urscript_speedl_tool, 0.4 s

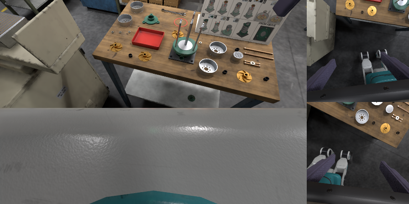R 271 101 209, 0 100 0, 100 0 0, 128. L -192 18 267, 0 100 0, 100 0 0, 128. Base. Head 0 66. Camera 480, 0 91 41, 100 0 0

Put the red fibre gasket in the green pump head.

speedl(in_tool([0.002, -0.003, 0.002, 0.00, 0.00, 0.00]), a=5) # right
rq_move(0) # right
speedl(in_tool([-0.001, -0.002, 0.000, 0.00, 0.00, 0.00]), a=5) # left
rq_move(0) # left
set_base([0.087, 0.006, 0.293])
set_head([0.00, 0.00])
